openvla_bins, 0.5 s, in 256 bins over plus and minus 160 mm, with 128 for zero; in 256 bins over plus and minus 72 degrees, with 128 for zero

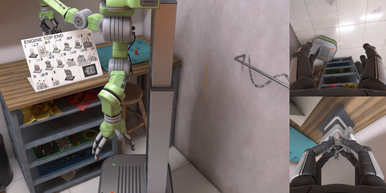R -596 -424 2020, -1 67 74, -99 -8 7, 19, tips 19 -17 146, 18 18 147, -18 17 147, -18 -17 147. L -122 209 1254, -3 84 54, -92 20 -35, 126, tips 18 74 147, 18 -74 147, -18 -74 147, -18 74 147. Base. Camera 1782, 2 -84 -54

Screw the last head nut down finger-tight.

118 130 121 141 36 74 38 128 128 128 128 128 128 128 128 128 128 128 128 128 128 128 128 128 128 255 128 128 128 128 128 128 128 128 128 128 128 128 128 128 128
